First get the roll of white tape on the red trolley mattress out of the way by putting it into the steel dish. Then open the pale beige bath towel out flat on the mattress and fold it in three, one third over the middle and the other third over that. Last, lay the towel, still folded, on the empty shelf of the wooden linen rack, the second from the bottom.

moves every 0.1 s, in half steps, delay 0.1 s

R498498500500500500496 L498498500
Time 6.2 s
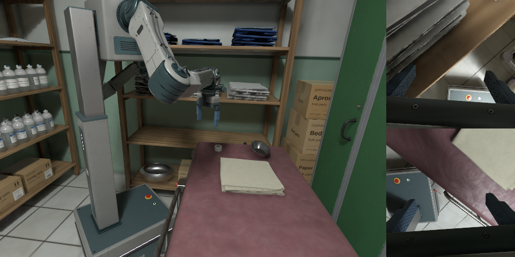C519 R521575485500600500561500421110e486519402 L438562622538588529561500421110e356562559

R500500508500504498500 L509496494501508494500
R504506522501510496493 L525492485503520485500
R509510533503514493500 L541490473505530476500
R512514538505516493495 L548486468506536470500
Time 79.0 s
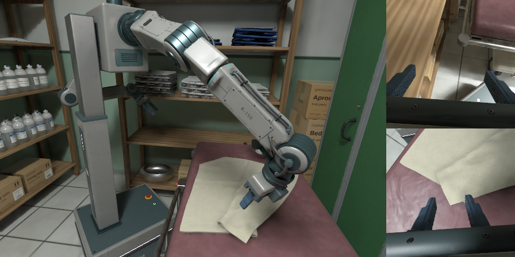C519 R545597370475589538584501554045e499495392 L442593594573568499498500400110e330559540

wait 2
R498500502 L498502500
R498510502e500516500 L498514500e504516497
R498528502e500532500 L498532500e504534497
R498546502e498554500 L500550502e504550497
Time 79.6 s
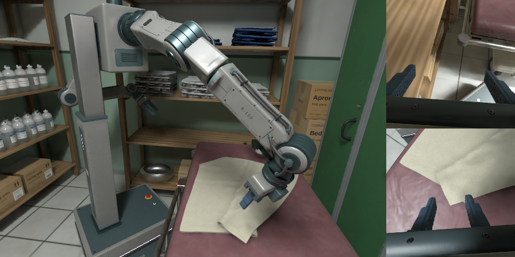C519 R545598370475589538584501554045e499495392 L442593594573568499498500400110e330559540

R498562500e492576502 L500564502e504554497
R498564500e492580502 L500564502e504556497
R498562502e494574501 L498562500e502556498
R498554502e498562500 L498556500e502556498
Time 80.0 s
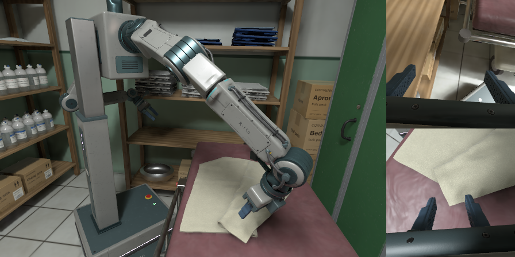C519 R545607370475589538584501554045e498505392 L442603594573568499498500400110e330567540

R498550502e500556500 L498554500e502556498
R498550502e500556500 L498554502e502556498
R498546502e502548500 L498550500e504556497
R498534502e508532498 L498538500e504552497
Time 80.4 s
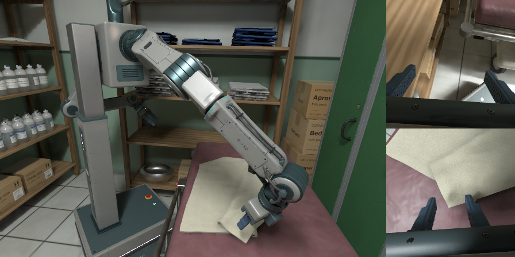C519 R545617370475589538584501554045e498515392 L442612594573568499498500400110e330576540

R498518500
hold
hold
hold
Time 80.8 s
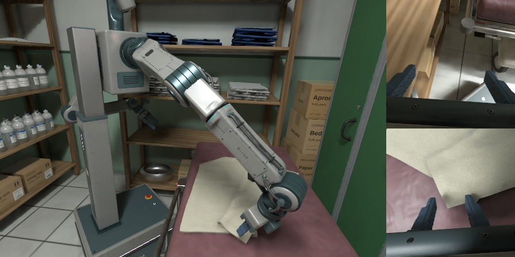C519 R545622370475589538584501554045e499518392 L442617594573568499498500400110e330583540

R495504505502514500500
R493512506504530499497
R491518506506542501500
R489522506506544501500
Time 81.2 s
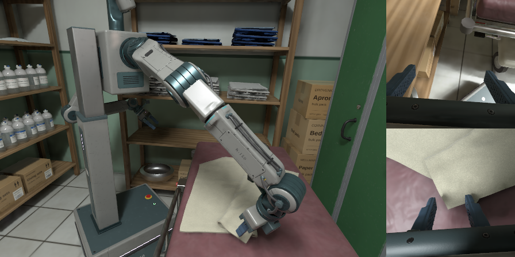C519 R545622371478589540587500548045e498519392 L442617594573569499498500400110e330583540

R491530508504536501500
R492538510502526500500
R496532509
R497518507500508500500
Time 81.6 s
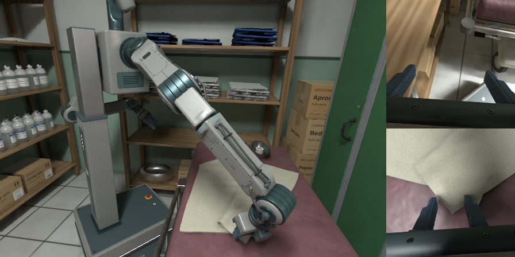C519 R543627372486588546596500529042e494524391 L442617594573568499498500400110e330583540

hold
hold
hold
hold
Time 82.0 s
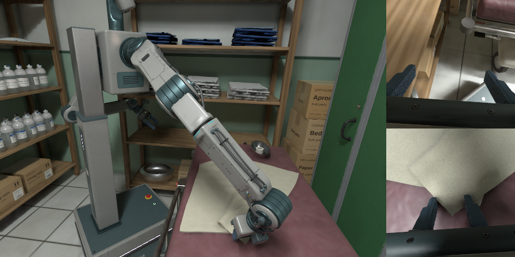C519 R543630372488588547597499525042e493527391 L442617594573568499498500400110e330583540

hold
L500498502
hold
R498502500
hold
R496500501500500500490
R496500501500500500490
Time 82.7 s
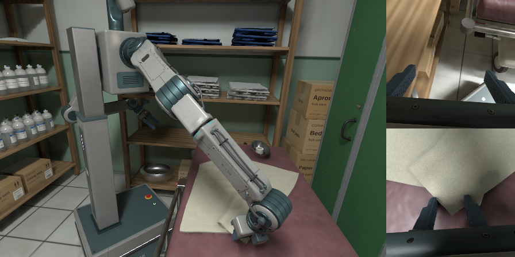C519 R543630372488587547597499525042e493528391 L442617594573568499498500400110e330583540

R498500500500498500490
hold
R498500502498500502490
R496500501498500502493
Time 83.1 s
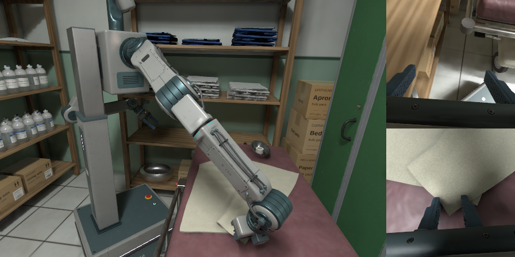C519 R543630372489587548597499526032e493528391 L442617594573568499498500400110e330583540

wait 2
R496502501500500500504
hold
R496500503
hold
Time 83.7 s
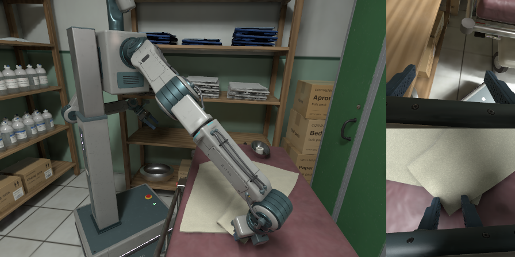C519 R543630372489587548597499525032e493528391 L442617594573568499498500400110e330583540

R496500503498498500490
R496500501498498500490
R496500501498500500490
R496500501498500502490
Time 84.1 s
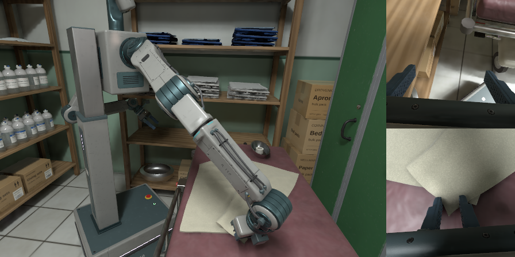C519 R543630372489587547597499525025e493528391 L442617594573568499498500400110e330583540

R498500500500500502496
hold
R496502501500500500493
R496500503498500500493
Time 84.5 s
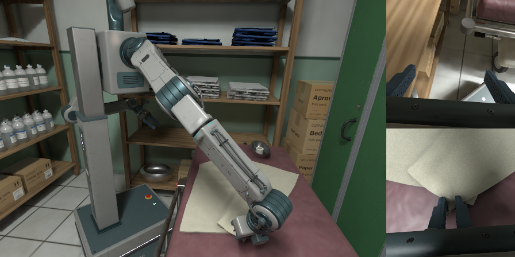C519 R543630372488587547597499525013e493528392 L442617594573568499498500400110e330583540

hold
hold
hold
R498502500
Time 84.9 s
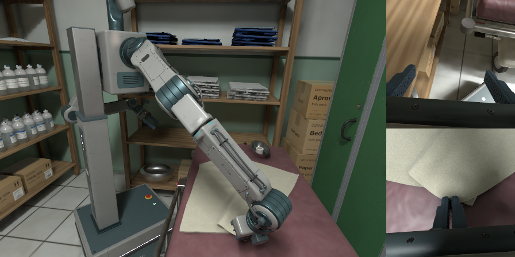C519 R543630372488588547597500525004e493528391 L442617594573568499498500400110e330583540

hold
R498500500
hold
hold
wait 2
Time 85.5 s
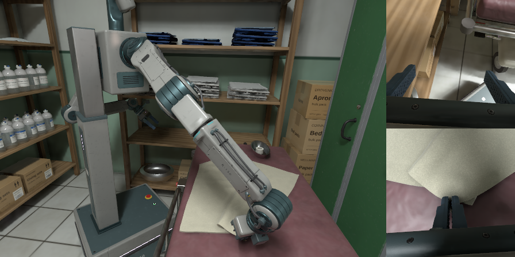C519 R543630372488588547597500525004e493528391 L442617594573568499498500400110e330583540

R498502502
hold
R498500502
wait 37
R498494500
R498492500
R496492503
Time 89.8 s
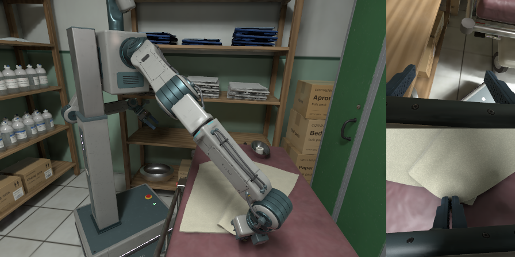C519 R543630372488588547597500525004e493528391 L442617594573568499498500400110e330583540

hold
hold
hold
hold
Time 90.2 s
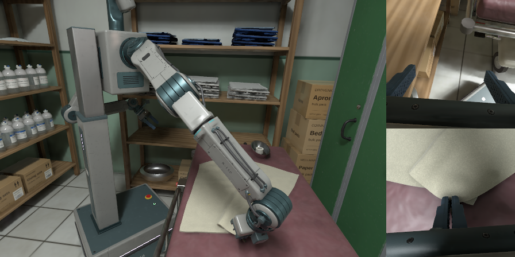C519 R543629372488588547597500525004e493526391 L442617594573568499498500400110e330583540

R500494500
R500492500
hold
R498492502
R498494502
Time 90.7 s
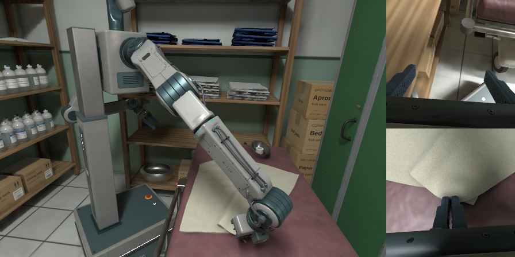C519 R543629372488588547597500525004e493525391 L442617594573568499498500400110e330583540

hold
hold
R504476501498498500500
R515456501493494504500
R536438505484490509500
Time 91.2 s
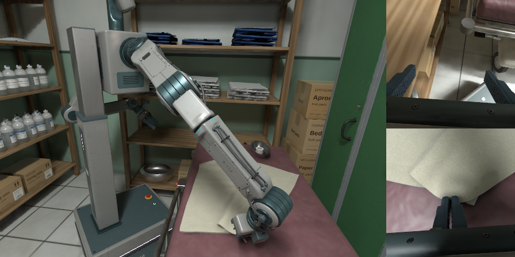C519 R543628372488588547597500525004e493524391 L442617594573568499498500400110e330583540

R555430509475484515500
R572428512467480519500
R575428509466478521500
R573434508467480517500
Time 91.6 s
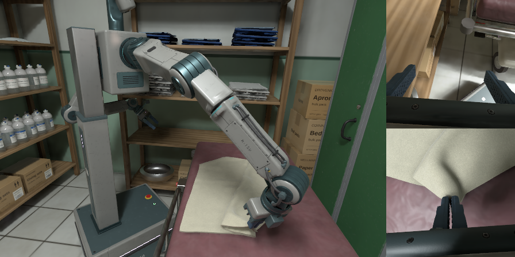C519 R551618373479591535594510532004e504511394 L442617594573568499498500400110e330583540

R566442503470482512500
R563450497471484506500
R566458495469482500500
R571470489468480494500
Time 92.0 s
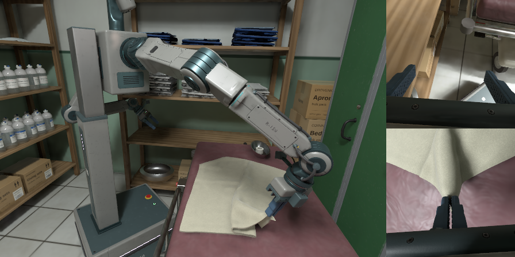C519 R563609373468594515589524539003e510510397 L442617594573569499498500400110e330583540

R576482484469480486500
R576494480469478480500
R574502475472478473500
R576506472472476471500
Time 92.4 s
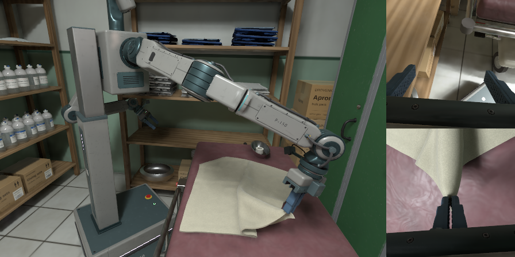C519 R575605371473596496586526544003e510518399 L442617594573569499498500400110e330583540

R576510472473476469500
R574514475473476467500
R574518475475476466500
R570526475474476464500
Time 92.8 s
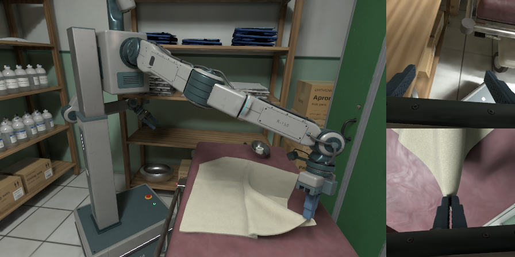C519 R588607367491597478583520552003e511523401 L442617594573569499498500400110e330583540

R569530478474476464500
R565538480476478464500
R564542483476478464500
R560548486478478462500
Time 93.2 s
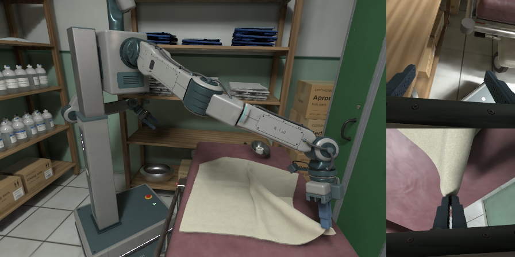C519 R600612363512593465579512560003e510530403 L442617594573569499498500400110e330583540

R558554486478478462500
R554556487478478462500
R555558489478478462500
R545550493481480467500
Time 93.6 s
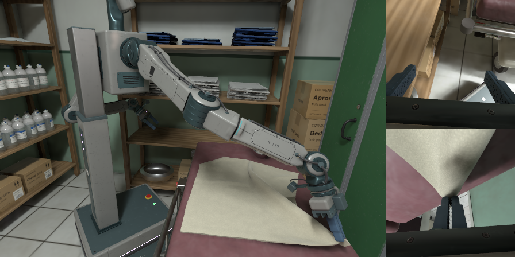C519 R610621360535583458573504568003e510541408 L442617594573569499498500400110e330583540

R528532496487486478500
hold
hold
hold
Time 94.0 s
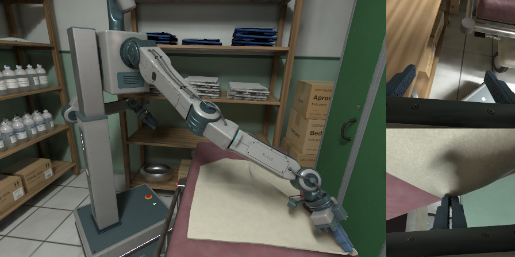C519 R616627359550574455567500574003e512549415 L442617594573569499498500400110e330583540

hold
hold
hold
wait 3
R498498500500500498522
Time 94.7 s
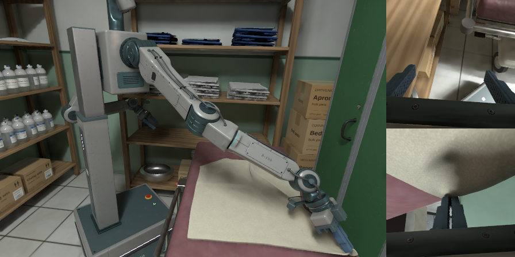C519 R616627359551573455567500574003e512549415 L442617594573569499498500400110e330583540

hold
hold
hold
hold
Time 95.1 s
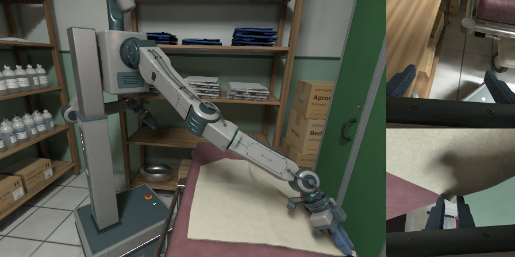C519 R616628359551573455567499574025e512549415 L442617594573569499498500400110e330583540

R498494500
R495482505
R487458515
R484442540500496502497
R487442578503486505500
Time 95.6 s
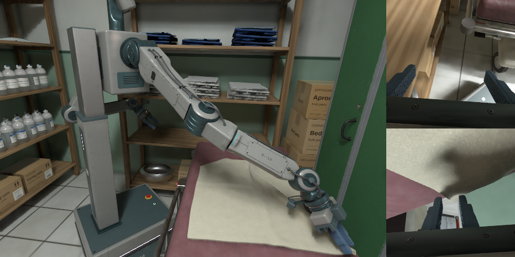C519 R616626359551573455567499574025e510548412 L442617594573569499498500400110e330583540

R497450613506478511500
R503460634507472513500
R509464643507470513500
R509468645507468513500
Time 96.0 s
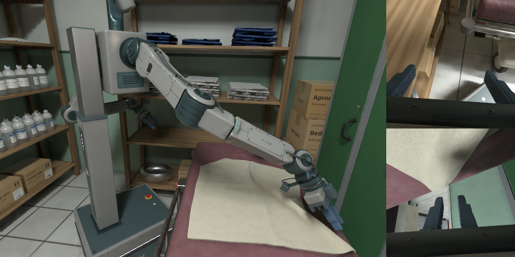C519 R615617374552576461559500580022e505536402 L442617594573568499498500400110e330583540

R512472647507468513500
R513480644507470513497
R516488646506470511500
R519498643506470511500
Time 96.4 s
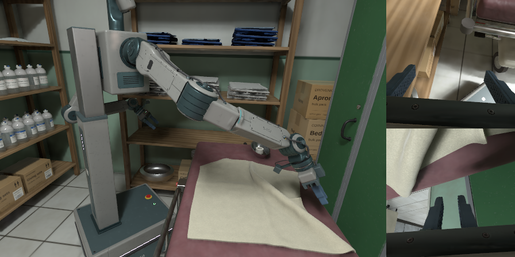C519 R617613398553581473545502590022e506532401 L442617594573569499498500400110e330583540

R521506643504472509500
R525514642504472507500
R525522642504474507500
R527526641504474507500
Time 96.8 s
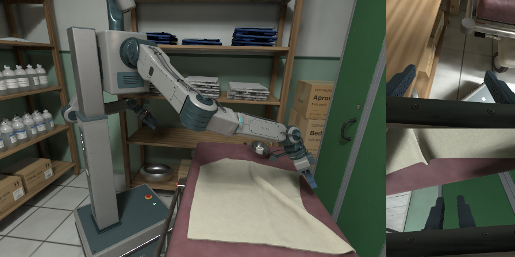C519 R620614420551584483530501595019e508544408 L442617594573569499498500400110e330583540

R527528641502474508500
R527528641501474506500
R524530636501476506500
R521534624501478506500
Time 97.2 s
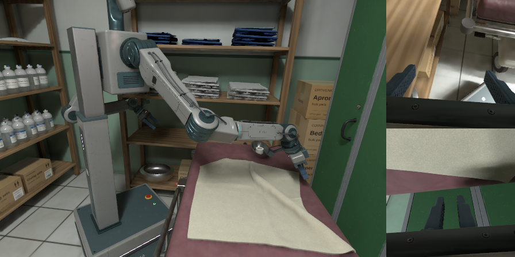C519 R625620443549587491515501599019e512559424 L442617594573569499498500400110e330583540

R515540603501484504500
R510546580
R505542556
R503526532
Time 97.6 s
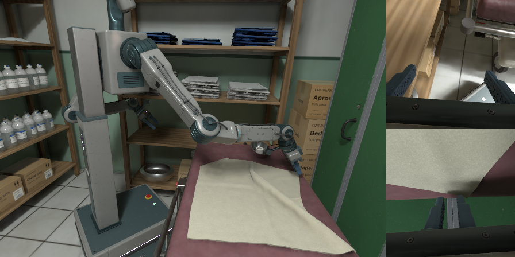C519 R628626461547588497505501600019e516567439 L442617594573569499498500400110e330583540

hold
hold
hold
R498500498
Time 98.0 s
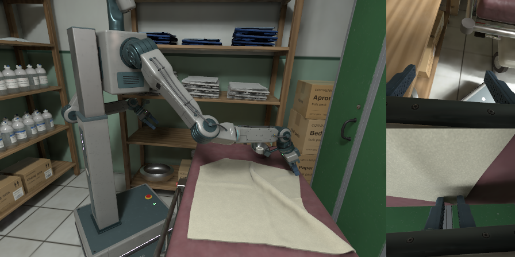C519 R629630466547588497505501600019e516569444 L442617594573568499498500400110e330583539

hold
R498500498
R498500500
R499500515500498500500
R498500531500496500500
R500500551500494500500
R499500566500494500500
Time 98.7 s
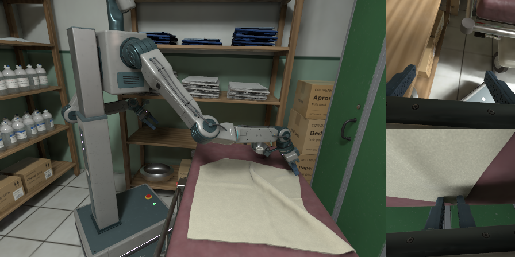C519 R629630467548588497504501600019e516570445 L442617594573568499498500400110e331583539

R499500574500492502500
R500500578500492502500
R502500579502492500500
R502500577502492500500
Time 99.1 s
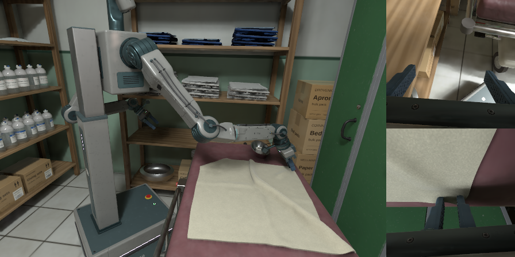C519 R629630478547588499500501600019e517572452 L442617594573569499498500400110e331583539

R500500571500492500500
R498500562500494500500
R498500541500496500500
R499500523
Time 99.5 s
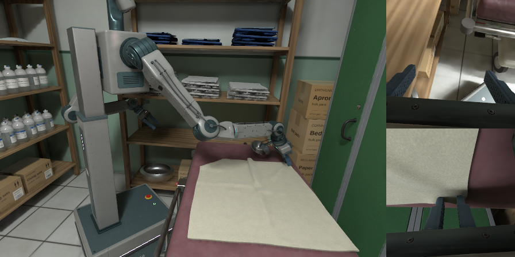C519 R630630490547588501495501600019e518574460 L442617594573569499498500400110e331583539

hold
hold
hold
hold
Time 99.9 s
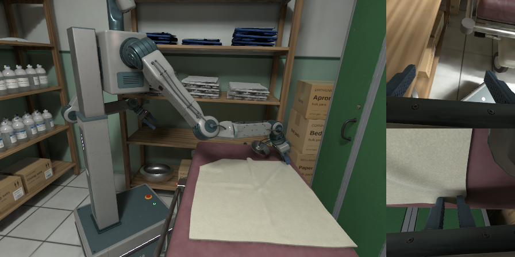C519 R630630493548588502494501600019e518574462 L442617594573569499498500400110e331583539

hold
R498492500e500492500 L498492500e500494502
R498478500e500478500 L498478500e500480502
R498460500e500462500 L498458500e500462500
R498440500e502448498 L498442500e500452500
R498430498e501444496 L498434498e502446500
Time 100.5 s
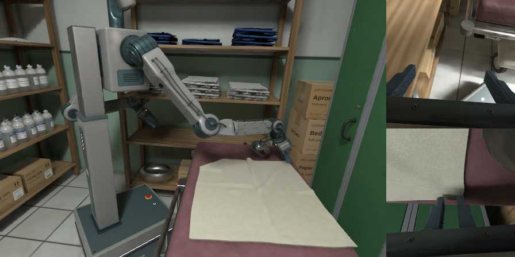C519 R630627493547588502494501600019e518571462 L442613594573569499498500400110e330580539

R498430498e501444496 L498434498e502446500
R498438498e502444498 L498440500e502448500
R498442500e500446500 L498444500e500448502
R498446500e500446502 L498446500e500448502
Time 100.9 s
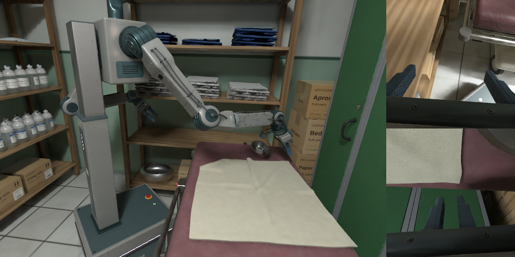C519 R630616493547588502494501600019e519562462 L442603594573569499498500400110e331571539

R498446500e500446502 L498448500e500446502
R496446501e500446502 L498450500e500446500
R498454500e501446506 L498458500e500446500
Re501462504 Le500462500
